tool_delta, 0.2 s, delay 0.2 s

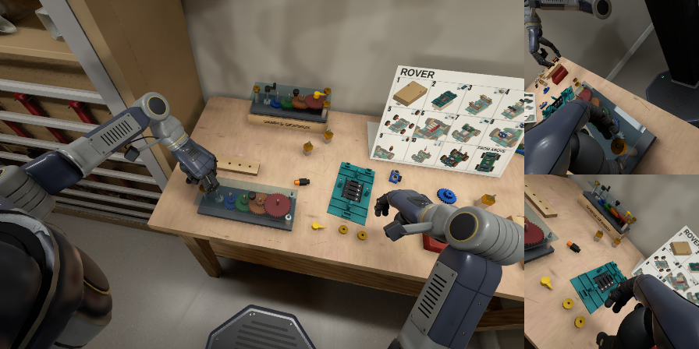R 291 540 240, 0 100 0, -5 0 100, 36, tips 15 21 124, 24 72 126, 6 72 125, -10 40 66, -21 39 59. L -170 591 376, 0 100 0, -85 0 53, 32, tips 15 -23 124, 24 -70 126, 7 -70 125, -10 -40 66, -22 -39 59. Base. Head 12 55. Camera 684, 0 82 57, 100 0 0

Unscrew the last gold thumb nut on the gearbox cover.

R500500500t500499500i500500500r500500500l500500500 L500497510500500500499t500501500i500500500m500500500r500500500l500500500 E500500
